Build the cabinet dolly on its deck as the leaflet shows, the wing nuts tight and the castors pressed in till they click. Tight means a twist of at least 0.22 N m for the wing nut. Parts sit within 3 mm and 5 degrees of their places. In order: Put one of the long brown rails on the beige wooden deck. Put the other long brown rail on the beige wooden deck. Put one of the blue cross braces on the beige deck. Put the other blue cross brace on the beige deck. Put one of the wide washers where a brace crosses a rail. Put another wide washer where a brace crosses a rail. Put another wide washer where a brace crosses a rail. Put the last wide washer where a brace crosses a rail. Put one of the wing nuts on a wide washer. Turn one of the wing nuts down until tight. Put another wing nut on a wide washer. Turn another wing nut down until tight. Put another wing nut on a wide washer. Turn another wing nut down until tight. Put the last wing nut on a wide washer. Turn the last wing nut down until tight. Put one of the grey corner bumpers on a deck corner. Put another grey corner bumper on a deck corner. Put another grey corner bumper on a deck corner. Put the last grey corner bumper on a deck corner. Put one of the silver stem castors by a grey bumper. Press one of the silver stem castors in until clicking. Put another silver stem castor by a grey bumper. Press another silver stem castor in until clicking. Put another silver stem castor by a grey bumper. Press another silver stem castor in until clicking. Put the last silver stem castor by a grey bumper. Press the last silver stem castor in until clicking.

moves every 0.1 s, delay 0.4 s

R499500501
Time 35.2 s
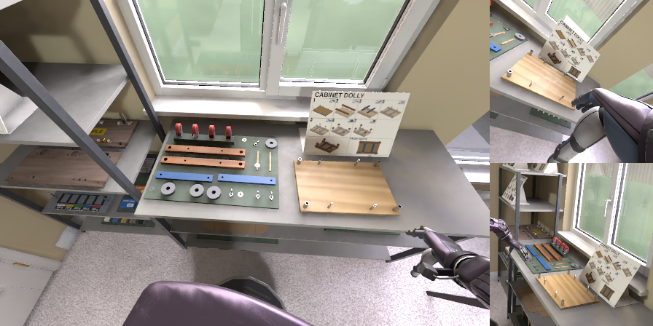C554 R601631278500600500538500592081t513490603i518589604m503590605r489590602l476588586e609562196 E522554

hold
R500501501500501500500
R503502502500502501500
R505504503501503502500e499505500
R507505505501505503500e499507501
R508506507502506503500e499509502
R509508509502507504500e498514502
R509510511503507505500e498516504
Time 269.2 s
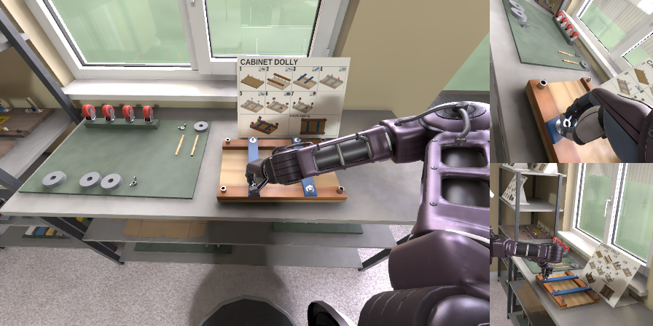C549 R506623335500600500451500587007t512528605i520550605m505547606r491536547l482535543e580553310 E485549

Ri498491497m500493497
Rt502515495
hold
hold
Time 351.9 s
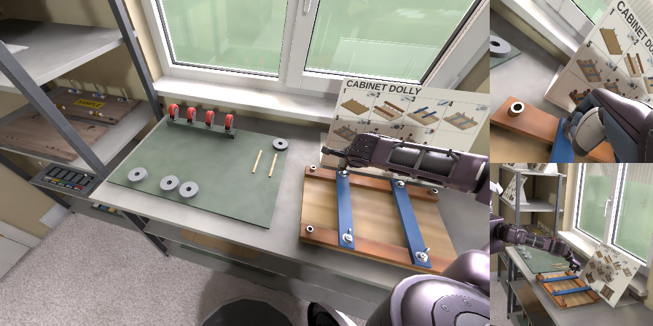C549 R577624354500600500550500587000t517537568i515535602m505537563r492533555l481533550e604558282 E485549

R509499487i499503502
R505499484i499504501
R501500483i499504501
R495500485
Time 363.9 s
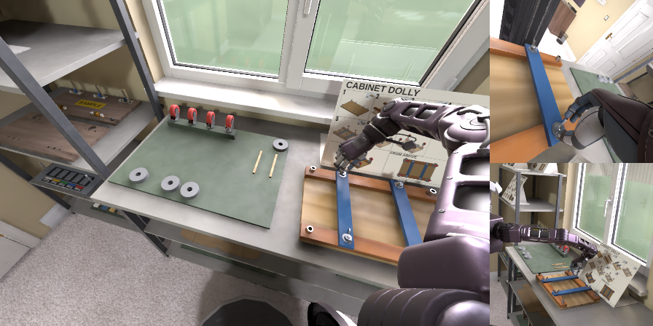C549 R579622352500600502406500465020t515522604i520555605m505555605r492534555l482532550e589552305 E485549

R501502499t500524492i499488497m500490496
R501497499t501517494i499490498m500494498l501500498
R500494498t498486505i500505502m500508504r500500502l500500501e499490500
Ri501508502m500510504r500499502
Rr500499502
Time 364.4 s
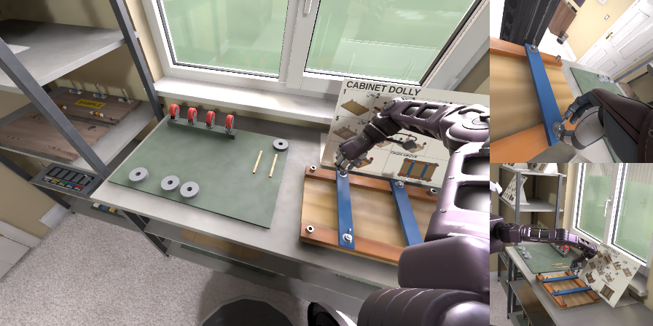C549 R579621351500600501406500465006t514532601i520554604m505549603r492534553l482533548e590551303 E485549

Rr500500502l500500501
Rl500500501
hold
R499499498
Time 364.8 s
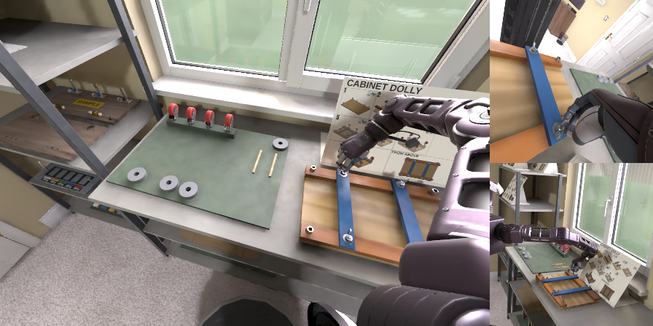C549 R579619351500600501406500465014t513527604i520554605m505554605r492534554l482533549e589548303 E485549

hold
R500499498
hold
hold
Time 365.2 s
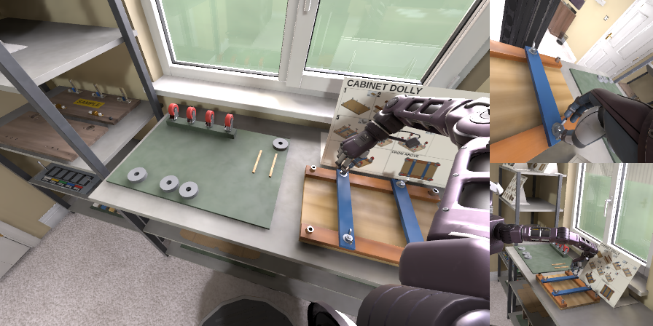C549 R578619350500600500406500465020t512523605i520556605m505556605r492534556l482533550e589548302 E485549

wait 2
R500501501500517500500e513504486
R500501501499535500500e528510470
R500500499500544500500
R499499499500544500500
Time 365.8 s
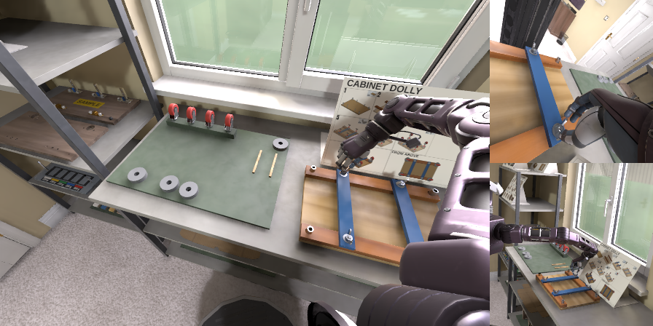C549 R579619350500600500406500465020t512523605i520556605m505556605r492534556l482533550e589548302 E485549

R498499500501539501500
R498499500501533501500
R499499500501529500500
R499499500500527500500e510511477
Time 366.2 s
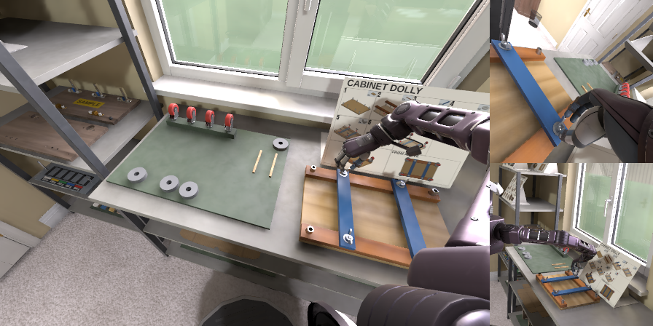C549 R579620351501600500401501512020t512523605i520556605m505556605r492534556l482533550e600550289 E485549

R499499500500526500500
R499500500500525500500
R499500500500526500500e505504486
R499501499500526500500
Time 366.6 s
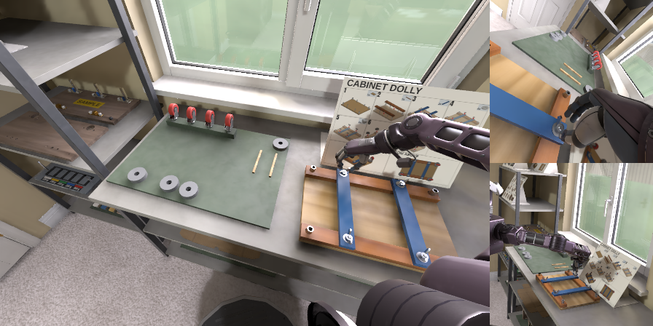C549 R579620351500600500417500556020t512523605i520556605m505556605r492534556l482533550e606553278 E485549

R499503500500525500500
R499507500500523500500
R499511500500514500500
R499514499
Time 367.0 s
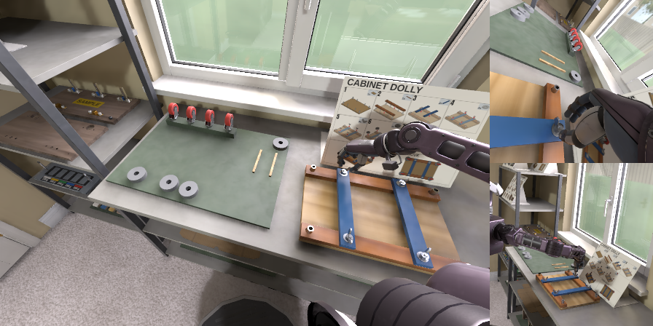C549 R579620351500600500442500582020t512523605i520556605m505556605r492534556l482533550e609556272 E485549

R499510500500501500500
hold
hold
hold
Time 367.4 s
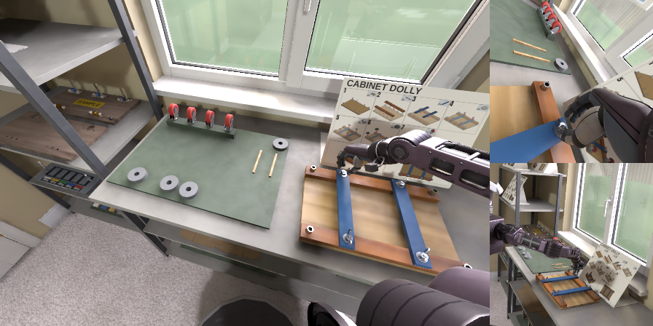C549 R579624351500600500465500594020t512523605i520556605m505556605r492534556l482533550e609557271 E485549

R499500499500514500500t500505499i499499500m500498499
R499500499500527499500t502517495i499493498m500492497r500500498l500500499
R499499500500534499500t501507499i499498500m500497499r500500499l500501500
R499498501501534500500t502518493i499492498m500492497r500500498l500501499
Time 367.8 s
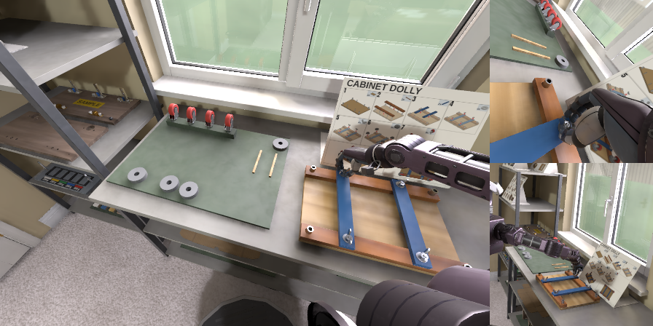C549 R579625351500600500465500594020t512523605i520556605m505556605r492534556l482533550e609556272 E485549

R499499502501534500500t503524489i499491497m499491496r500500497l501500498
R499499502501534500500t504523490m499491496l501500498
R499499502500535500500t506522491i499494498m499490496l501500498
R500499502500535500500t509519493i499497499m499491497r500500498l500500498
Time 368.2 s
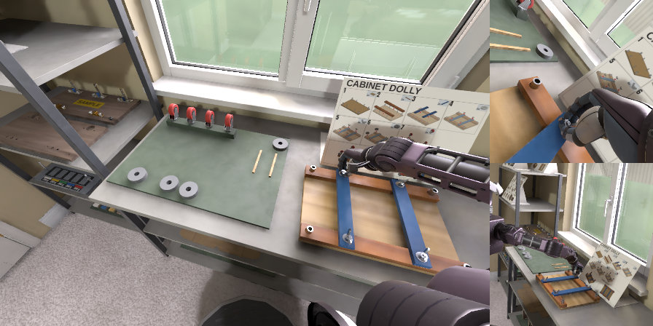C549 R579626351500600499507501600011t512528604i519552604m505551604r492534555l482533549e608556273 E485549

R500499501500535499500t511516495i500501500m499492497r500500498
R501499500500533499500t514512497i500504501m499494498r500500498l500500498
R502500499499526499500t507508498i501503501m499495498r500500498
R502501499499518500500t507506499i500503501m499495498l500501498
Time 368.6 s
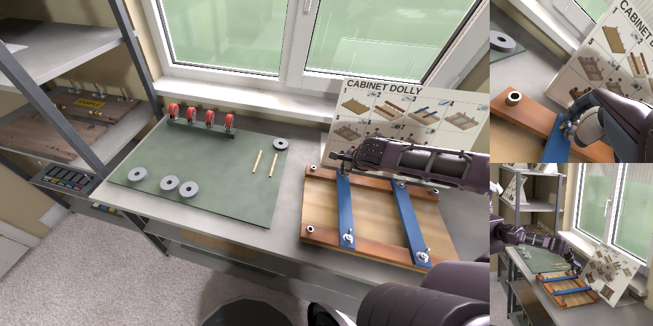C549 R579625351499600500553500585009t505528603i519547603m506553605r492534552l483533547e605553282 E485549

R502501498499513500500t507505500i500502501m498496499r499501499
R502501498499512500500t509505500i500502501l500501500
R502501497499512500500t510507499e497507506
R501501497499513500500t510506499r500501501e495504507
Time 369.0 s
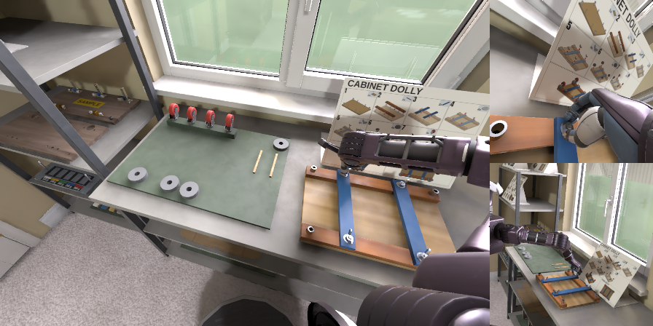C549 R579625352500600501579500561014t504526603i519550604m507555606r492534549l482533545e600551290 E485549

R502501497498513500500t510506500i500499500m498495499l500500501e491495510
R500499499500498500500r500500501e502501499
R498498500t509505500r500500501l500499501
Rt507506500
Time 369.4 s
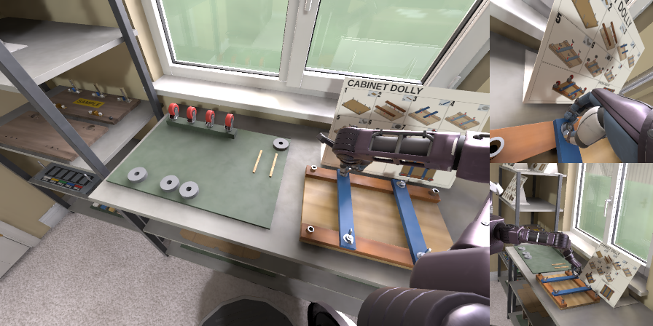C549 R579625352499600501587500549015t502526603i519552605m508555606r491535549l482534545e598552292 E485549

Rt504506499r500500501
hold
R498499501500498500500t505505499i500501500m499494497l501500501
R498498501500488500500t506504500r500500501
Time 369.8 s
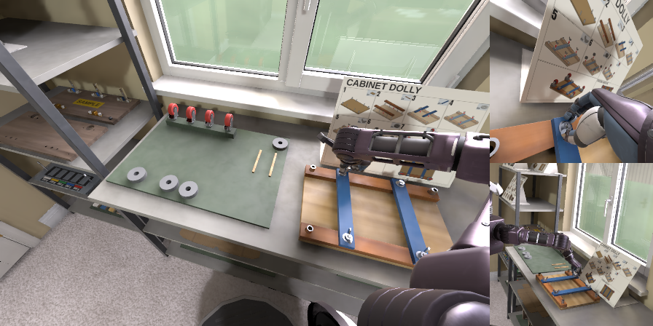C549 R579625352499600502586500550016t506525604i519551605m506556607r492535550l482534546e598552292 E485549

R498498501500478500500m500495498
R498498501500482500500r500500502l500500501
Rt504506499m500494498r500500501
Rm500495498
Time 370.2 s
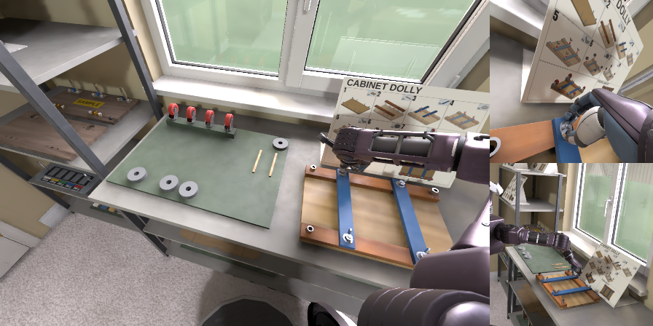C549 R579625352499600501583500556016t506525604i519552605m505556607r492535551l482533546e599553290 E485549

Rt504505499
R499499500500501500500
R499499500500508500500r500499501l500500501
R499499500500516500500
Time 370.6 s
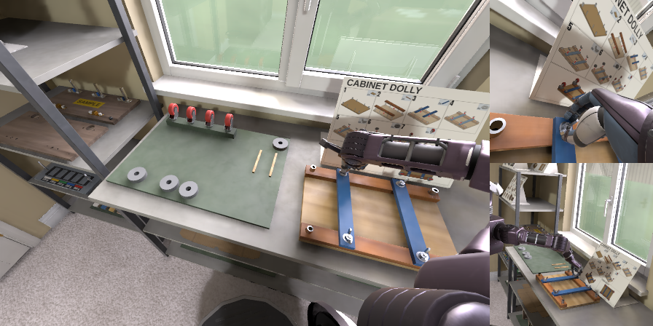C549 R579625352499600501573500568017t507524605i519552605m506556607r492535553l482533547e602553287 E485549

R498499500500520500500t504507499
R498499500500520500500t504508499i500499500r500500499l501500499
R498499500499520500500m499494498r500501498
R498499500499519500500m499493497l500500498e481477522
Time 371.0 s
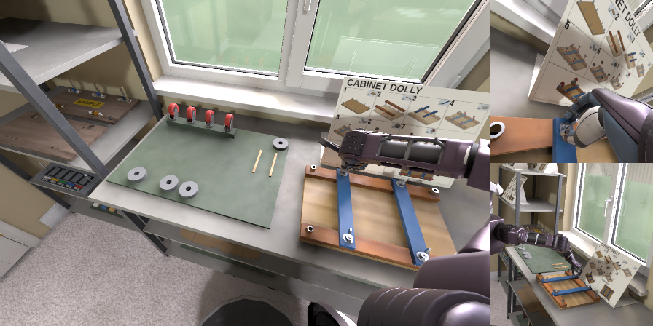C549 R579625352499600502580500560018t506524604i519552605m507556607r492534553l482533548e600553289 E485549

R498498501500513499500t507505500l500500499
Rt507503500i500501500m499493498
Rt508502500
Rr500500501l500500501
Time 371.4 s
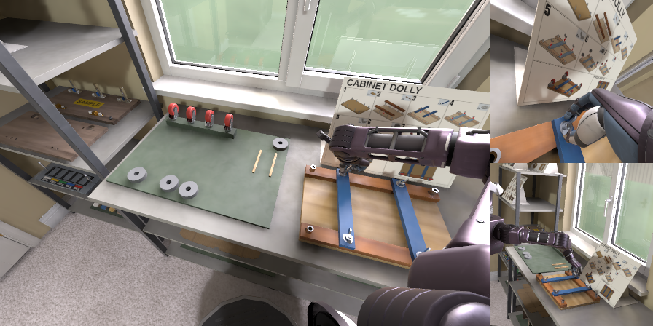C549 R578625352499600501593500536015t504527604i519551605m507558607r492534552l482533547e595549296 E485549

R498498501500502500500
R498498501500509500500r500500502l500500502e492493508
R498498501500516500500t508503500e484486515
R497498502500520500500t509504500i500499500l501500500e481486517
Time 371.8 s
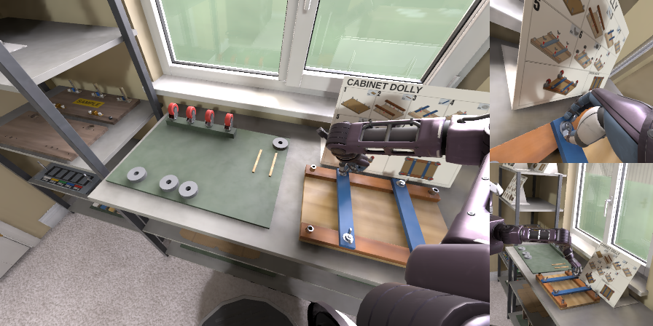C549 R579624352500600502595500531016t503526604i519552605m506557607r492535552l482533547e593547298 E485549

R497498502500520500500i500499500r500500499e482489515
R498499501500513500500t511501501i500499500
hold
Rt511499502
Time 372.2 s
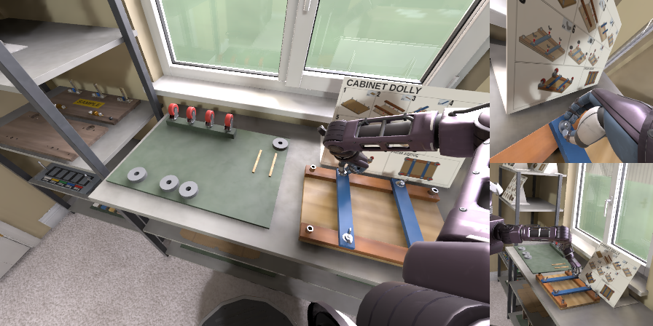C549 R579625351500600502599500513011t502528603i520553605m506552605r492535554l482533548e589543302 E485549

Rt511498502r500500501
R499499503499502500500t511499502l500500501
R499499503499505502500t511498502m500501500
R498499503500508503500
R499499502500510503500
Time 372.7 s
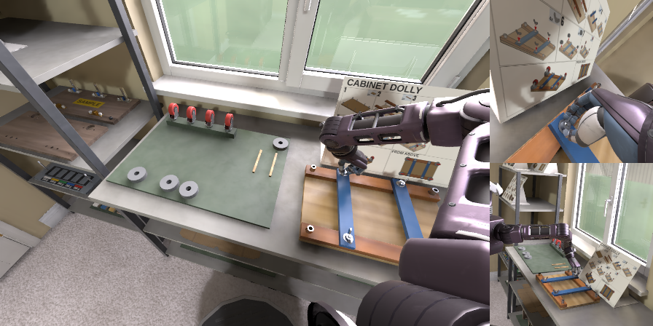C549 R579624351500600502600499503009t502530603i520551605m506551605r492534553l482533548e587542304 E485549

R498499502500510503500t512500502m500499500r500499501e496498503
R498499502500508503500
R499499502500506502500
R499500500500500500500
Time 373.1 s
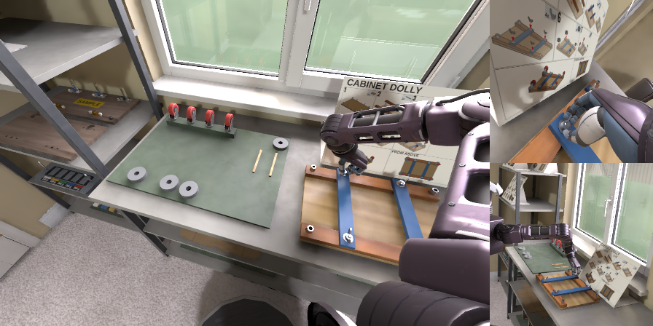C549 R579624351498600502600502494009t500529602i520551605m506552605r492534554l482533549e586542305 E485549

R499500500500498499500
hold
hold
hold
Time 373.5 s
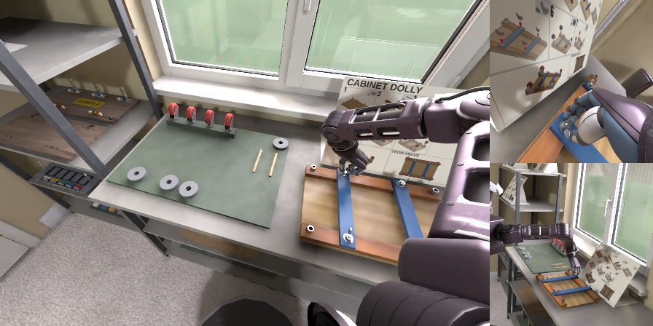C549 R579624351496600503599504489009t499530602i521551605m506551605r492534554l482533549e586542305 E485549

R499499500499489500500
R499499500499479500500
R499499500500483501500t513498502m500501500
R499499501500493501500m500501500
hold
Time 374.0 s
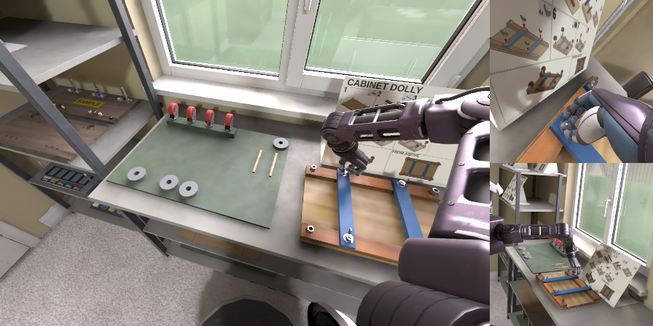C549 R579624351497600502600503496009t500530603i521552605m506551605r492534554l482533549e587542304 E485549

hold
R499489501500499500500
R499480501500495500500
R498480501500488500500
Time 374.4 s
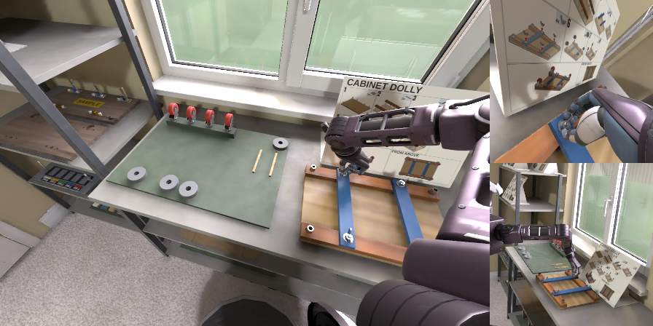C549 R579624351496600501599504512012t504528604i520552605m506552605r492534554l482533549e589542301 E485549

R498487500500483500500t506499500
R499493499499483500500t502499500r500500501l500500501
R499495500499485500500
R497494502500485500500e511508488
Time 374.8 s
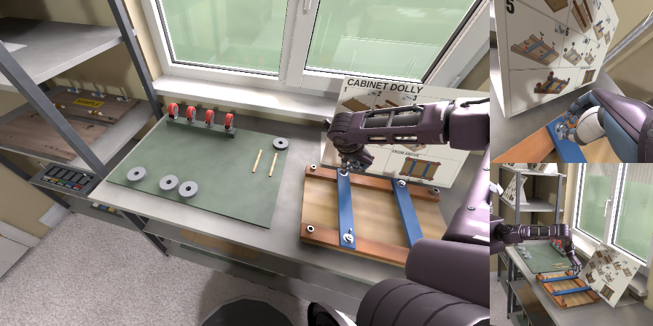C549 R579619351496600502598504521012t511528605i520552605m506552605r492534554l482533549e592540298 E485549

R492490505500483500500t500494500i500506500m500506500l500499501e510509489
R481482515500483500500t500482500i500518500m500518500
R469474527501484499500t500471500i500529500m500526500
R459472536501485499500t500474500i500525500m500526500
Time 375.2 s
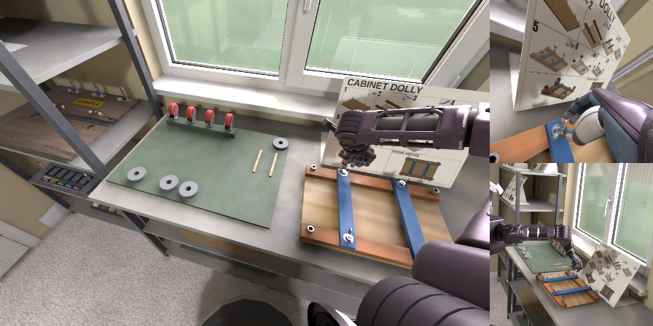C549 R578616352496600500590504543012t513527605i520552605m506552605r492533555l482533550e597542293 E485549

R455476540500486499500t500483499i500516499
R453487542500486499500e459486534
R453499542501487499500i500502500
R454514541501487499500e458512532
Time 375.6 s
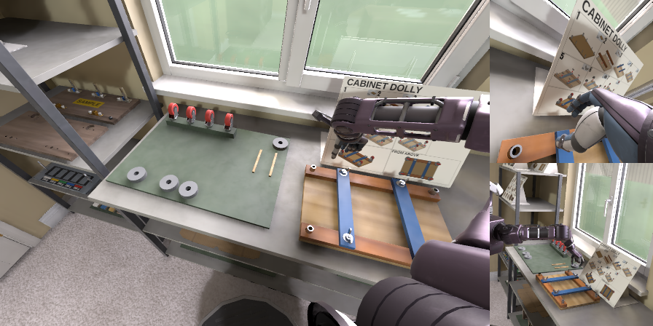C549 R568607362497600499578503562062t512502605i520578606m506576606r492533555l482532550e592538298 E485549

R457525538501487499500e462527528
R463530533501488499500e465530523
R469527527501490499500e469527517
R478520519502493500500e477519511
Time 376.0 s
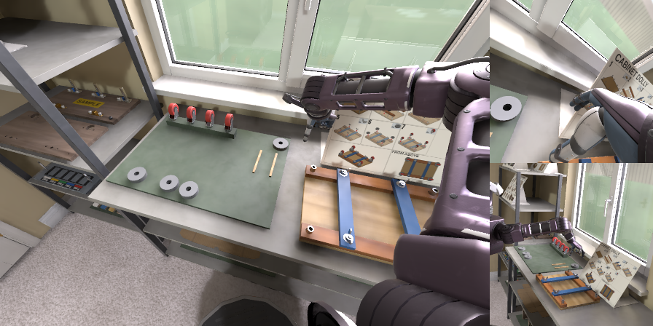C549 R549606379499600499565502576076t512495604i520584605m506584606r492533555l482532550e574537312 E485549

R485513512502495500500
R493506506
hold
R500500499
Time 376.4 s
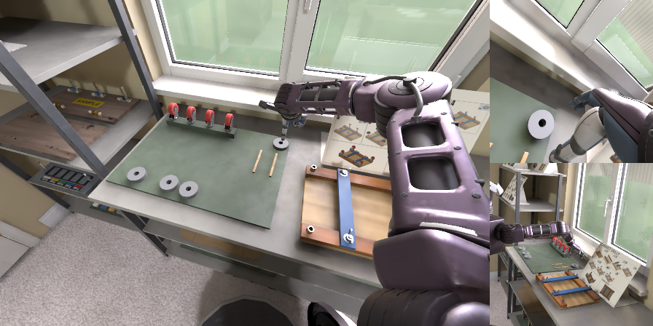C549 R536617391500600499553501585076t512495604i520584605m506584606r492533555l482532550e561547320 E485549

R500500499500500500500
hold
hold
hold
R500504500500506500500
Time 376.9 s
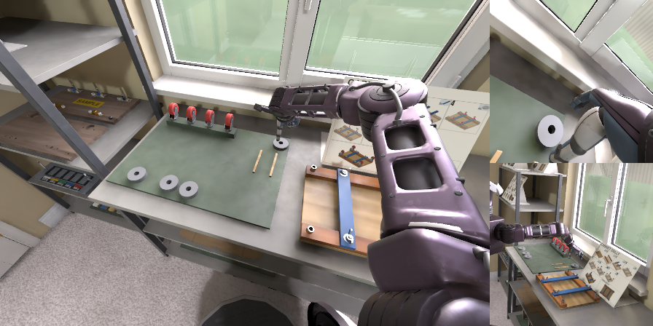C549 R534619393500600500551500586076t512495604i520584605m506584606r492533555l482532550e559549321 E485549

R500511501500513500500
R499519502500518500500
R499525502500518500500
R500525501501512500500
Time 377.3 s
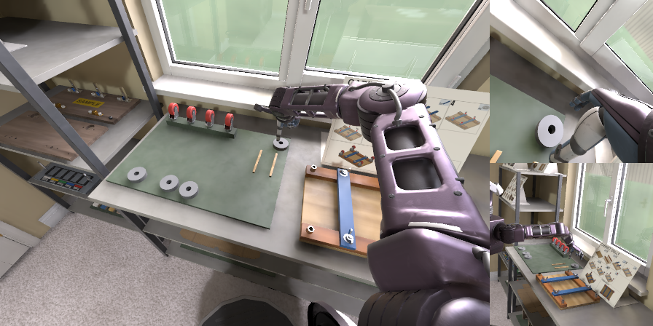C549 R534619393500600499552500586076t512495604i520584605m506584606r492533555l482532550e558550321 E485549

R500522500
R500517499
R500513499500500499500
R499507499
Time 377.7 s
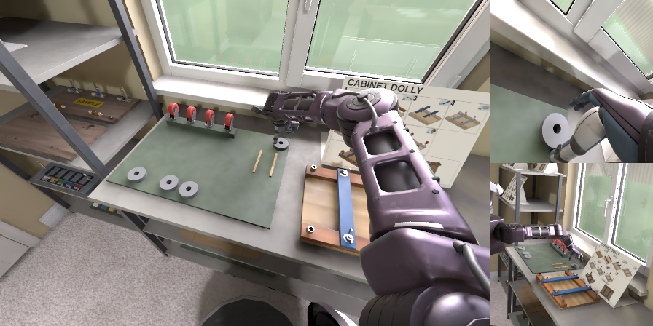C549 R534628394500600499570501571076t512495604i520584605m506584606r492533555l482532550e549558323 E485549

hold
hold
Rt500506500i500495500m500496500
hold
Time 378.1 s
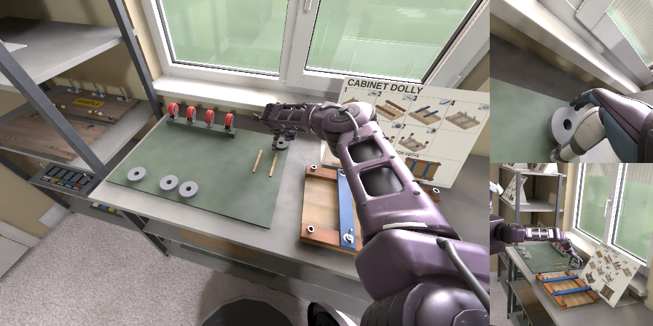C549 R534635394500600499572500570076t512495604i520584605m506584606r492533555l482532550e547562323 E485549

Rm500496500
Rt500505500i500496500m500496500
Rt500506500i500496500m500496500
Rt500506500i500496500m500496500
Rt500506500i500496500m500495500
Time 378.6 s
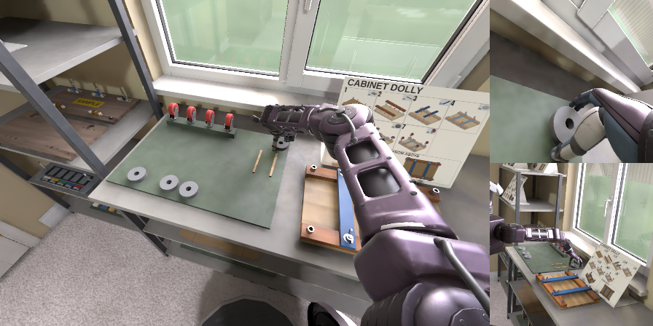C549 R534635394500600499572500570066t513501604i520579605m506580606r492533555l482532550e547562323 E485549

Rt500505500i500496500m500495500
Rt500499500i500501500m500495500
Rt500509500i500497500m500497499r500500499l500500499
Rt501519498i499492500m500493499r500500498l501500498
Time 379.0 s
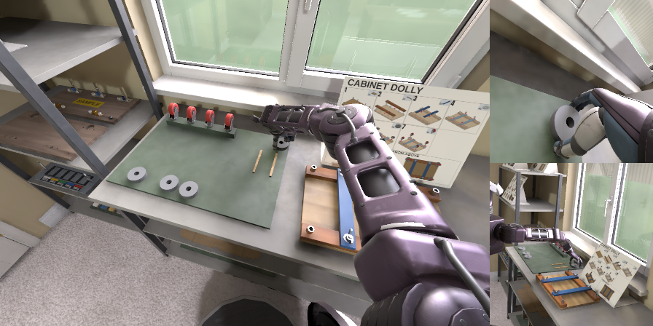C549 R534635394500600499572500570056t513506604i520575605m506575606r492533555l482532550e547562323 E485549

Rt502528496i499488500m500490498r500500497
Rt502525496i499488500m500488498l501500498
Rt502525496i499486499m500486498r500500498l501500498
Rr500500498
Rr500500498l500500498
hold
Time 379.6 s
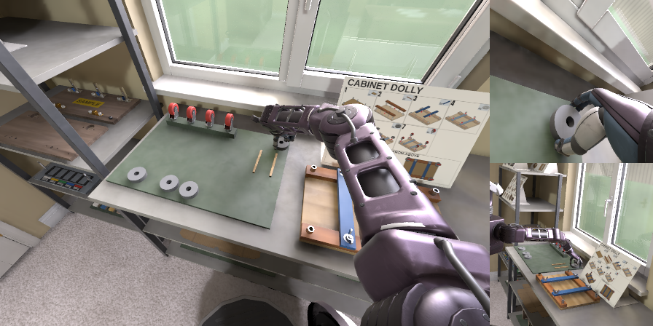C549 R534635394500600499572500570053t513509605i520574605m505574605r492533553l483532548e547562323 E485549

R500497499t501526495r500500498l500500498
R500486498
R502475495500498500500e513479500
R511471485500494500500m500487498r500501498l500501499
R521473473500490500500
R531477460500485500500
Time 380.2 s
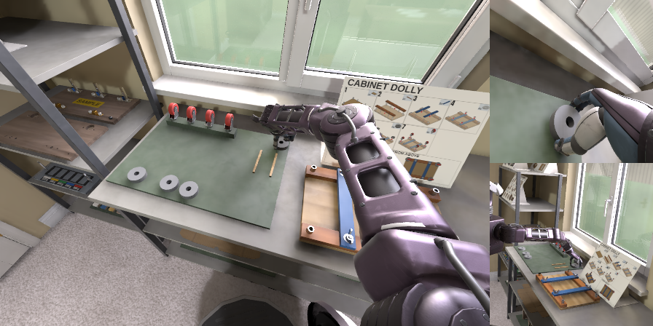C549 R534633394500600499572500570052t513509605i520573605m505573605r492533550l483533545e548561323 E485549

R536479452499482500500e574484464
R538481448499481500500r499501499l500501499
R537481450499481501500e569504447
R533483455499482501500
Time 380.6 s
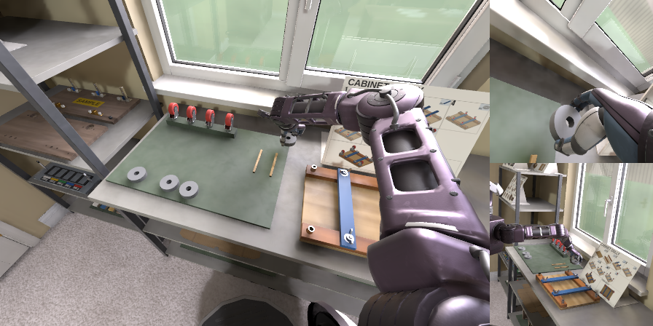C549 R542622384501600500561500579052t512509605i520573605m505574605r492534548l482533544e566548318 E485549

R529485461500485500500
R521490471500489500500
R513493480499492500500
R507496490
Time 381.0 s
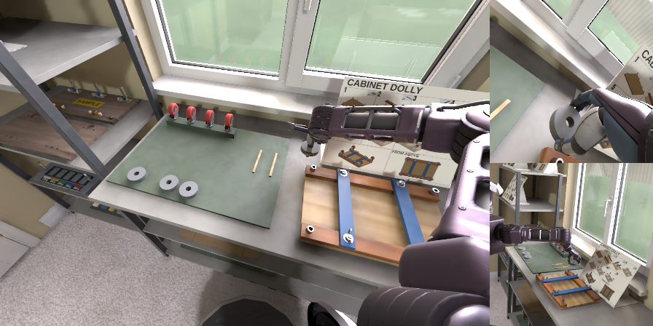C549 R557616365500600500539500592052t512509605i520573605m505574605r491535547l482534543e594549298 E485549

hold
hold
hold
hold
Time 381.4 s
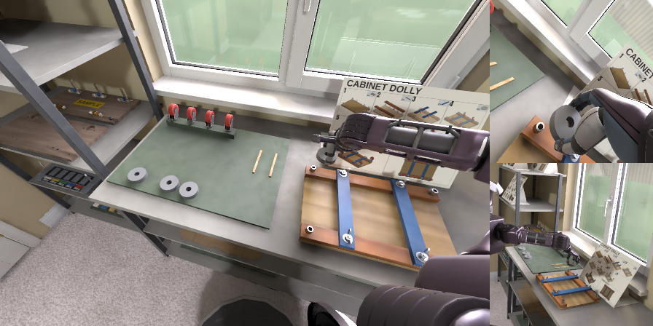C549 R563612356500600500527500596052t512509605i520573605m505574605r491535547l482534543e602551286 E485549

hold
R499500499
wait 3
R491506500501499500500
R483512501
